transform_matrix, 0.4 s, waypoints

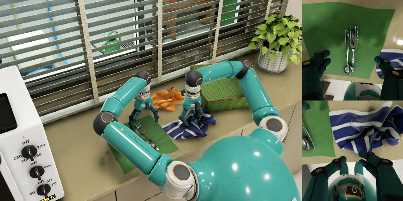R 372 -39 108, -1 0 -100, -1 -100 0, 29, tips 0 -24 145, 12 22 147, -12 22 147. L 502 130 72, -13 6 -99, -1 -100 -6, 109, tips 0 64 146, 12 -62 147, -12 -63 147. Base. Camera -439 632 1055, 68 -39 -62, -51 -86 -1
right matrix: 1.000 -0.011 -0.010 0.372 -0.011 -1.000 -0.002 -0.039 -0.010 0.002 -1.000 0.108; gripper: 0.029; thumb: 0.000 -0.024 0.145; index: 0.012 0.022 0.147; middle: -0.012 0.022 0.147
left matrix: 0.992 -0.007 -0.128 0.502 0.000 -0.998 0.061 0.130 -0.129 -0.060 -0.990 0.072; gripper: 0.109; thumb: 0.000 0.064 0.146; index: 0.012 -0.062 0.147; middle: -0.012 -0.063 0.147
base: 0.000 0.000 0.000

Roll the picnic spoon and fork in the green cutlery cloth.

right matrix: 1.000 -0.024 -0.004 0.361 -0.024 -1.000 -0.002 0.036 -0.004 0.002 -1.000 0.071; gripper: 0.030; index: 0.012 0.023 0.147; middle: -0.012 0.023 0.147
left matrix: 0.999 -0.027 -0.031 0.568 -0.027 -1.000 0.009 0.073 -0.031 -0.008 -0.999 0.065; gripper: 0.085; thumb: 0.000 0.054 0.146; index: 0.012 -0.044 0.146; middle: -0.012 -0.045 0.147
